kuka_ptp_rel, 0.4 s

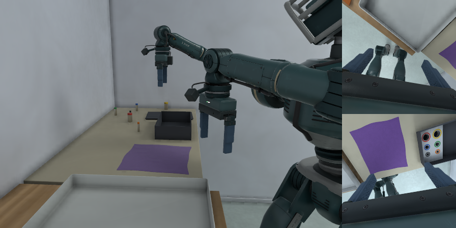R joints 145 77 -121 80 -83 114 -150, 381 -540 1136, 0 0 -100, -48 -88 0, 110. L joints 100 11 -84 91 -80 97 -98, 416 -22 1044, 0 0 -100, 0 -100 0, 110. Torso joints 379. Base. Camera 759 536 1284, -35 -90 -25, -93 36 0

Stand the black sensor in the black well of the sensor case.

R: PTP_REL {A1 0.04, A2 0.00, A3 0.02, A4 0.08, A5 0.00, A6 0.05, A7 0.08}
L: PTP_REL {A1 0.00, A2 0.07, A3 0.02, A4 0.09, A5 0.01, A6 -0.01, A7 0.02}
SET_base({forward -10.6, left -67.2, turn_left 0.27})
